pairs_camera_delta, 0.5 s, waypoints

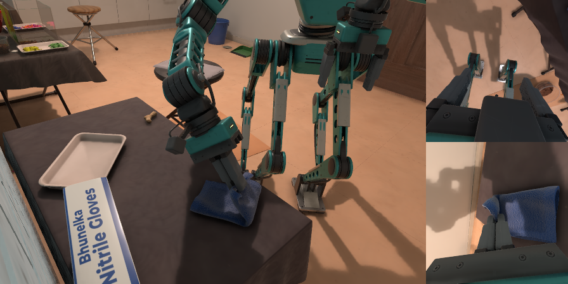R 47 81 543, 48 86 17, -79 34 51, 6. L 304 -137 643, -5 83 56, -100 -8 2, 94. Camera 432, 5 -83 -56

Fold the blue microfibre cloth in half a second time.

R: position x=-53 y=+13 z=+27 rotation rx=-3.6 ry=+6.5 rz=-9.7 grip=-5 | L: position x=+0 y=+0 z=+0
